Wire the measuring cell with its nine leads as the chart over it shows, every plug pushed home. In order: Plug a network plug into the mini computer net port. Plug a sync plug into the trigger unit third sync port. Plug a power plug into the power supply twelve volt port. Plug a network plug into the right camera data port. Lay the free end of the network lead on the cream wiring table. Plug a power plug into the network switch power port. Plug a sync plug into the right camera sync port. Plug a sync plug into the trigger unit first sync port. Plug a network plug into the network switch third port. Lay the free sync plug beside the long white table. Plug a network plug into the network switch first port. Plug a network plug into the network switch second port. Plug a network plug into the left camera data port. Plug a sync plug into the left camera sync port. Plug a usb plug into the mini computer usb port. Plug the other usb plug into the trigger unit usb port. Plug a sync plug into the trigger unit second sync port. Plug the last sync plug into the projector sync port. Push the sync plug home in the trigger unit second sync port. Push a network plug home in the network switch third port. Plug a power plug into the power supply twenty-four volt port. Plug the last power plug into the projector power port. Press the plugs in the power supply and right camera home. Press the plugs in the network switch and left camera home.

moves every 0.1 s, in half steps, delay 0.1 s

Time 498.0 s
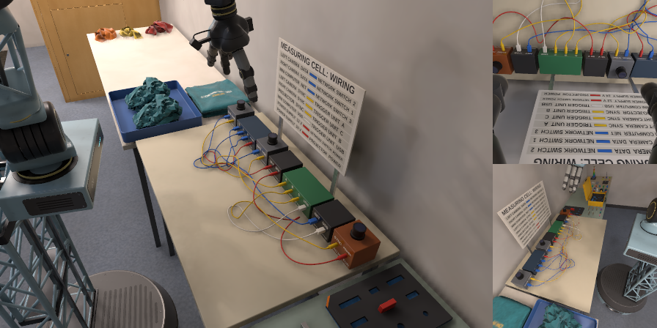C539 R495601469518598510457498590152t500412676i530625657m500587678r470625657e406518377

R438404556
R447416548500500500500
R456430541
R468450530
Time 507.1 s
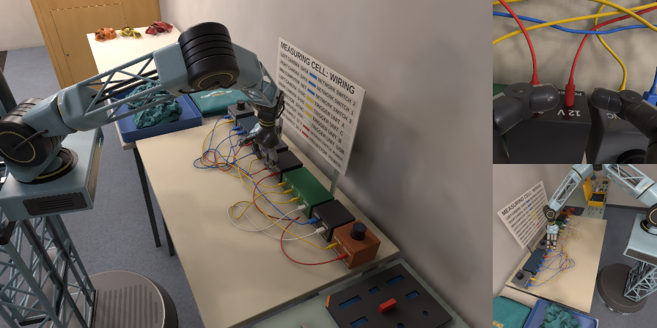C539 R520711516496600504450495587031t500472658i530624657m500526661r470623659e481574430

hold
R494494511
R485488529
R469488564
R455494591e498502566
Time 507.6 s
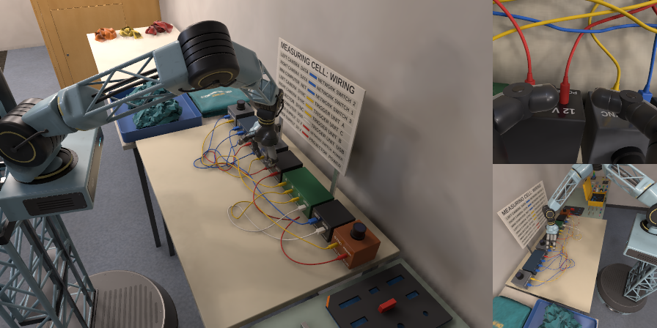C539 R518710519496600504450494587031t500472658i530624657m500527661r470623659e481573432

R446498613e499508584
R444500619e496512591
R443498622e491512594
R441500622e489516595
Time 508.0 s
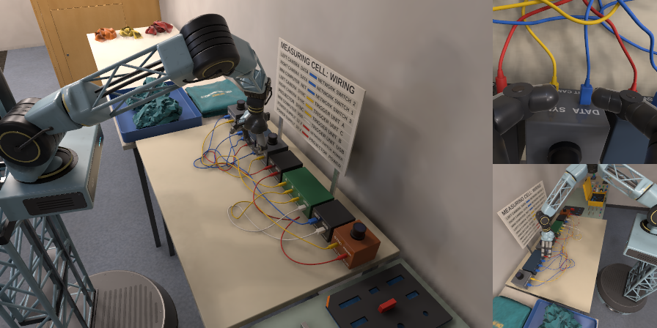C539 R508709540496600504450495587031t500472658i530624657m500527661r470623659e480574447

R443498622e485518594
R443500620e483520595
R444500617e479524592
R448500612e477522587
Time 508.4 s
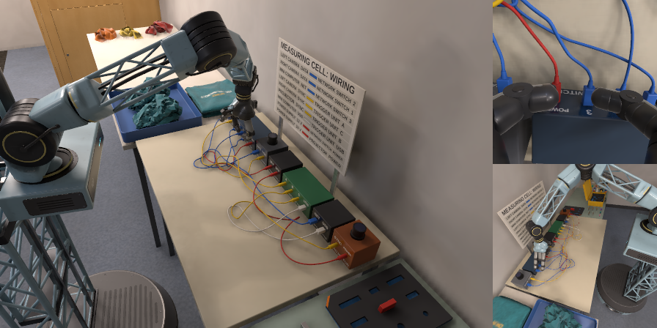C539 R496709564496600503450495587031t500472658i530624657m500527661r470623659e477578467

R453502594e478524575
R463504577e481520559
R476510549e487518540
R487514527e495516523
